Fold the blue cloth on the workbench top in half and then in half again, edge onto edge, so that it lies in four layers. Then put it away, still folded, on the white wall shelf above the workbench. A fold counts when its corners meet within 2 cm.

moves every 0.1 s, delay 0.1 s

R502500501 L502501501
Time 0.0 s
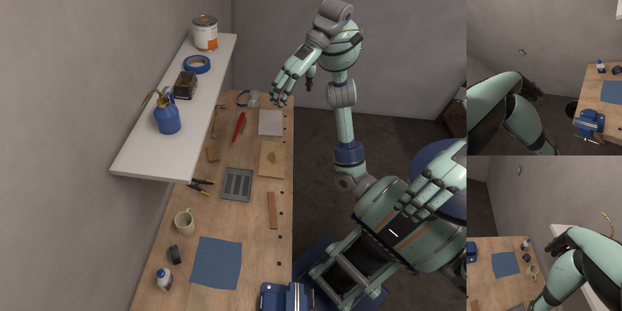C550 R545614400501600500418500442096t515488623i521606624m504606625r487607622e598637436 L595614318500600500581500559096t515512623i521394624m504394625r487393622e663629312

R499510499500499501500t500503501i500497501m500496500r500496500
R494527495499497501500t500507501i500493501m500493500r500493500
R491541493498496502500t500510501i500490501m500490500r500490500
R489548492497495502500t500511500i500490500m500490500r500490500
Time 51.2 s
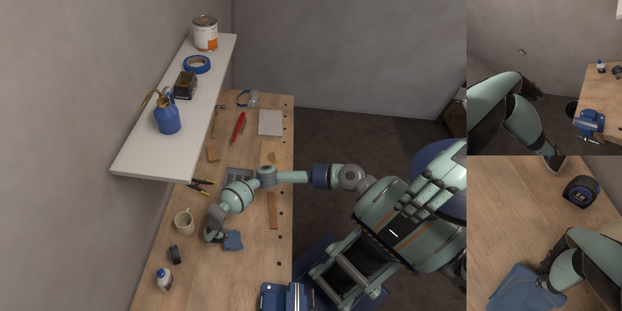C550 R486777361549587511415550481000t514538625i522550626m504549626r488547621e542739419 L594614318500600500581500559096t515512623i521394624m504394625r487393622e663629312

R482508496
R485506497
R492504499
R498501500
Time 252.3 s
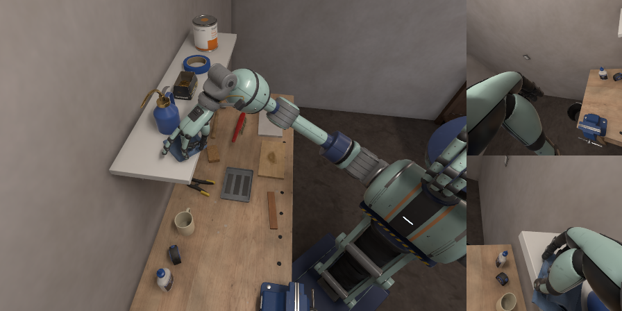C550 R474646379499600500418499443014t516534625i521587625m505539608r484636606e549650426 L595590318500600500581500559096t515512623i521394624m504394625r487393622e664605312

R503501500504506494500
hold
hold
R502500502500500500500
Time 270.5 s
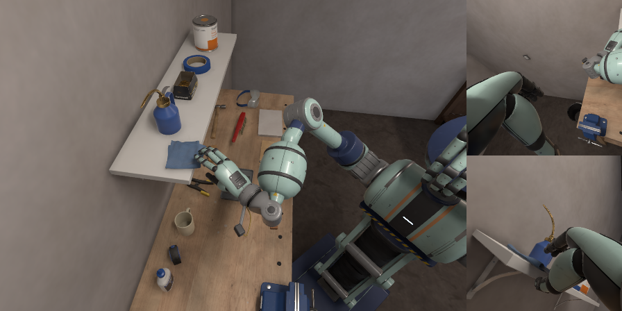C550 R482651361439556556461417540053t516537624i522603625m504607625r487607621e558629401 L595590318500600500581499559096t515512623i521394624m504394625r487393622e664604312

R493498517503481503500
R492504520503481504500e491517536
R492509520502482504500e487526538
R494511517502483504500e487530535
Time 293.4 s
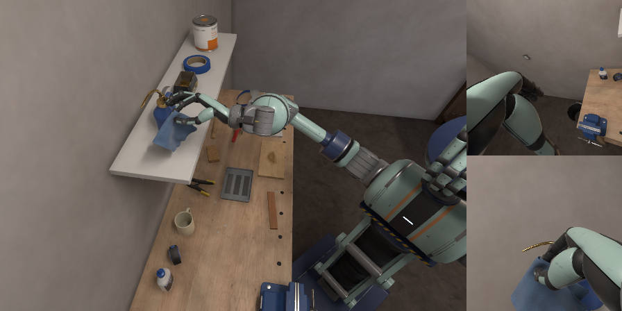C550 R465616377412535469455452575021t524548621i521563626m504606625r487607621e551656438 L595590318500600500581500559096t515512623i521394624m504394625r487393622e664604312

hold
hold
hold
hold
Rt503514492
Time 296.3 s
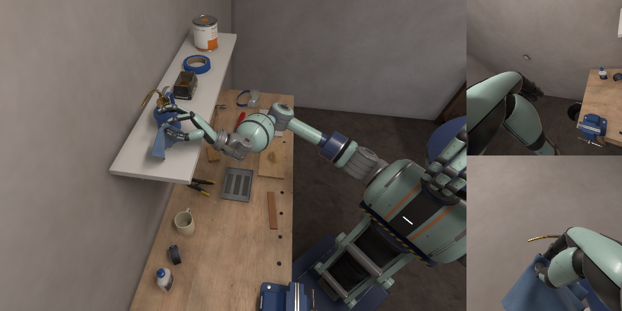C550 R457629376405503469478423560017t526554617i521566627m504606625r487607621e551672446 L595590318500600500581500559096t515512623i521394624m504394625r487393622e664604312

R514511495502502504500
R509508497
hold
hold
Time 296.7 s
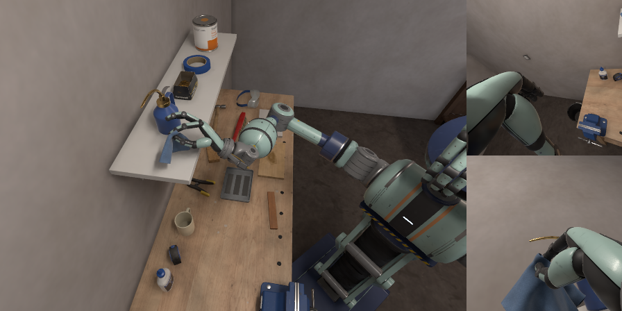C550 R460632375404500470481421559017t526554617i521566627m504606625r487607621e551673447 L595590318500600500581500559096t515512623i521394624m504394625r487393622e664604312

hold
hold
hold
R501499502
hold
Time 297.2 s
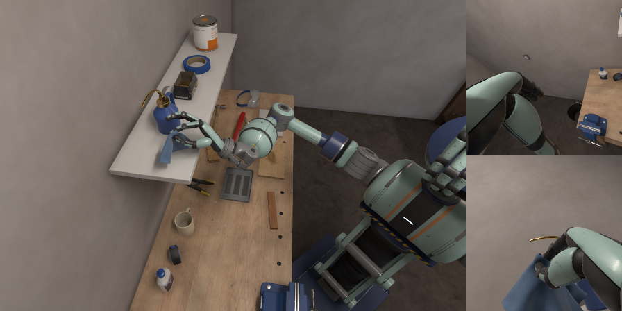C550 R460632375405501470481421559017t526554617i521566627m504606625r487607621e551673447 L595590318500600500581500559096t515512623i521394624m504394625r487393622e664604312

hold
hold
R498487500499499499500
R494476497499498498500
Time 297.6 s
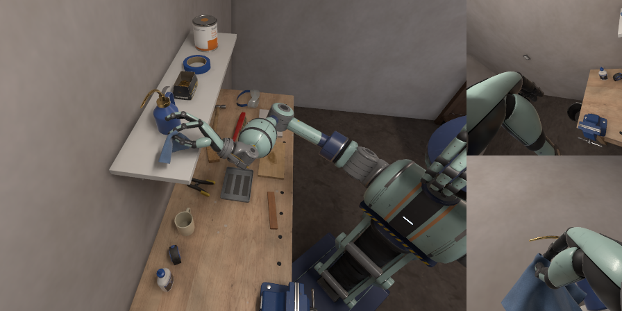C550 R460631375405501470481422559017t526554617i521566627m504606625r487607621e551672446 L595590318500600500581500559096t515512623i521394624m504394625r487393622e664604312

R490474491499496498500
R487482486499496498500
R484489482500496499500e487487470
R483494480500496500500e487488468
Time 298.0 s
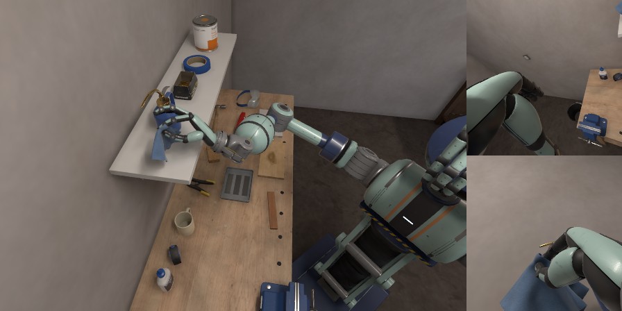C550 R454623369406503465475423559017t526554617i521566627m504606625r487607621e548667440 L595590318500600500581500559096t515512623i521394624m504394625r487393622e664604312

R483496480500496500500e487490467
R484499480500497500500
R486501482500498500500
R489501485500498501500
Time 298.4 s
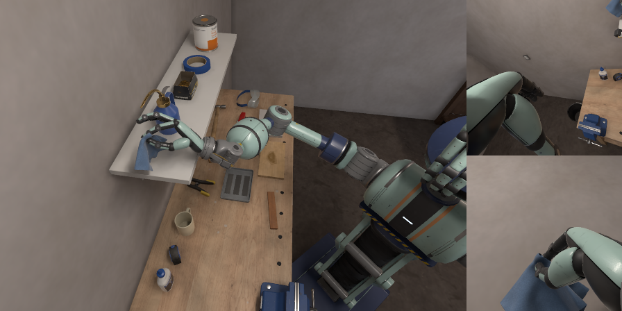C550 R446622361408503461473423557017t526554617i521566627m504606625r487607621e545665431 L595590318500600500581500559096t515512623i521394624m504394625r487393622e664605312

R494500492
hold
hold
hold
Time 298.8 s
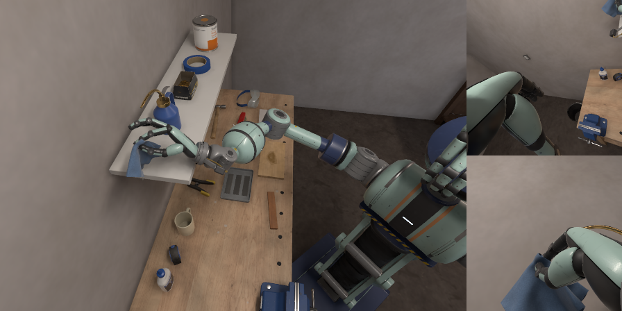C550 R444623358409503459473422557017t526554617i521566627m504606625r487607621e544665429 L595590318500600500581500559096t515512623i521394624m504394625r487393622e664605312

hold
hold
hold
hold
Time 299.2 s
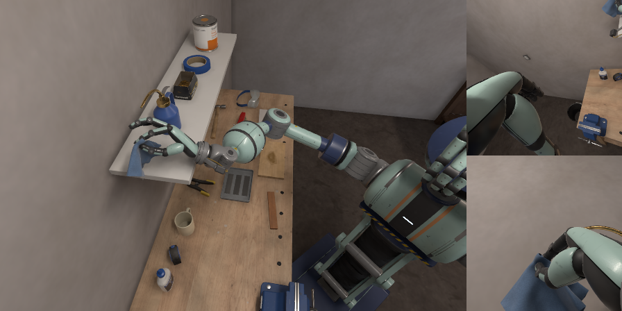C550 R444623358409503460473422557017t526554617i521566627m504606625r487607621e544665429 L595590318500600500581500559096t515512623i521394624m504394625r487393622e664605312

R501507502500500501500
R501515502501500503500
R506517501502500505500
R513513500502500505500
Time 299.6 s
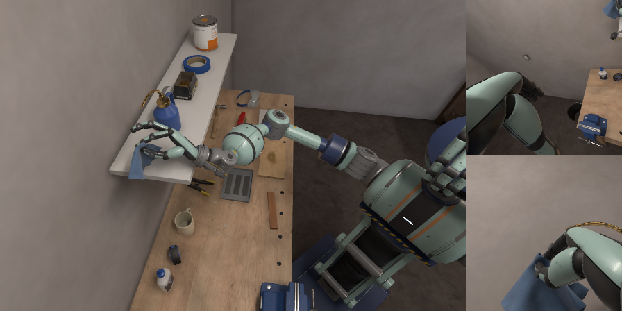C550 R444627358409500460476421556017t526554617i521566627m504606625r487607621e544668430 L595590318500600500581500559096t515512623i521394624m504394625r487393622e664605312

R517512499501500505500e497504495
R518511498501501505500
R519511498502501505500
R518512498502502504500
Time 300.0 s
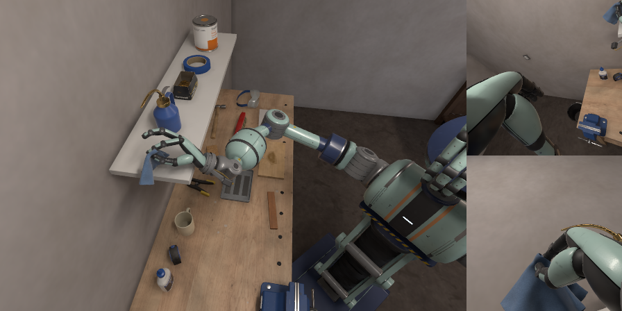C550 R451632357408494461482418554017t526554617i521566627m504606625r487607621e544670434 L595590318500600500581500559096t515512623i521394624m504394625r487393622e664605312

R517512498501502504500
R515512498501502504500
R510507499501501503500
hold
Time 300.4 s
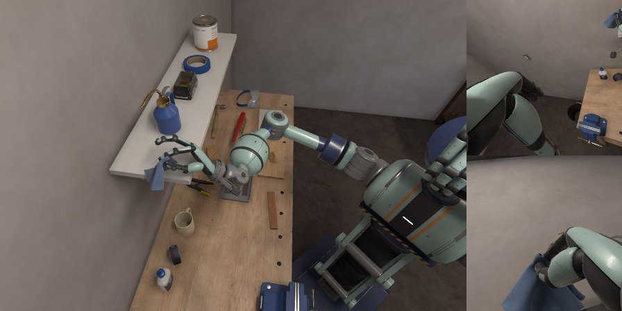C550 R456637356408490463488416553017t526554617i521566627m504606625r487607621e544672435 L595590318500600500581500559096t515512623i521394624m504394625r487393622e664605312

hold
R502499502
R503500502
R508502501501499503500
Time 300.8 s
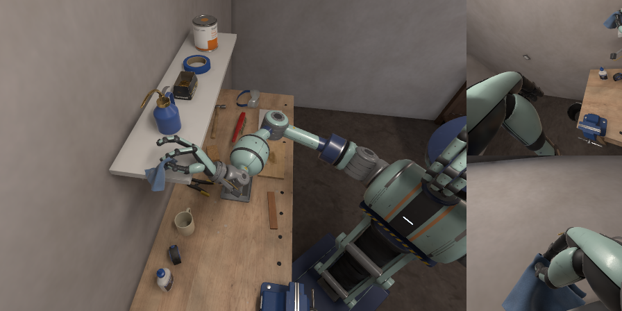C550 R457637356408490463488416553017t526554617i521566627m504606625r487607621e545673435 L595590318500600500581500559096t515512623i521394624m504394625r487393622e664605312

R514505500502498506500
R516507500503498507500
R517507501503498508500
R516508502503497509500
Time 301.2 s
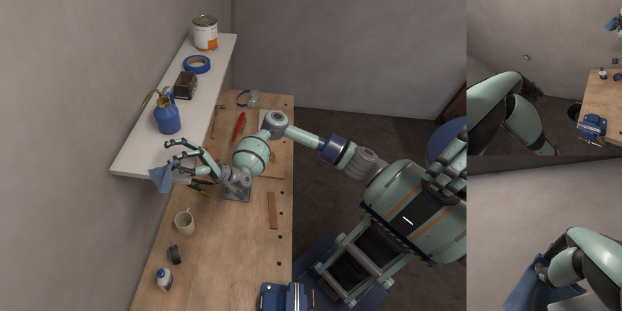C550 R462639356410483460494413549017t526554617i521566627m504606625r487607621e546675438 L595590318500600500581500559096t515512623i521394624m504394625r487393622e664605312

R515510502503497510500
R514511502503498511500
R513510502503498510500
R509506501502498507500
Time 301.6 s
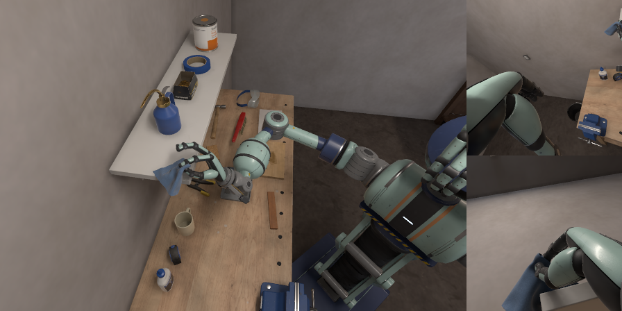C550 R468643356415472456506411545016t526555617i521566627m504606625r487607621e547679441 L595590318500600500581500559096t515512623i521394624m504394625r487393622e664605312

hold
R502499501
hold
R502499502
R503498506e496497492
